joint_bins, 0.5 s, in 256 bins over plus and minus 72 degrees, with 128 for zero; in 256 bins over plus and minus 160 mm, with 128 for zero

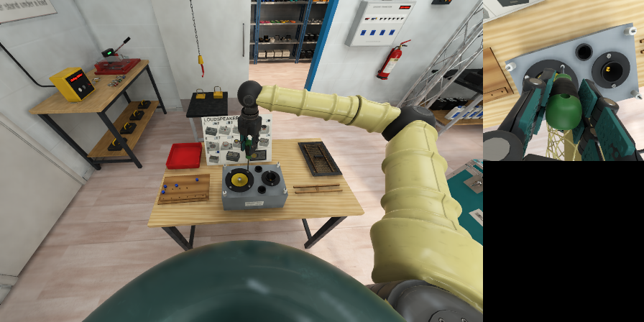R joints 91 41 95 116 -87 -95 110, 641 -85 313, -1 -1 -100, -57 -82 2, 31. Torso joints 767. Base. Head -5 48. Camera 128 -7 793, 67 -6 -74, -9 -100 0

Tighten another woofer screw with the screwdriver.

128 128 127 128 127 128 167 0 132 128 128 128 128 128
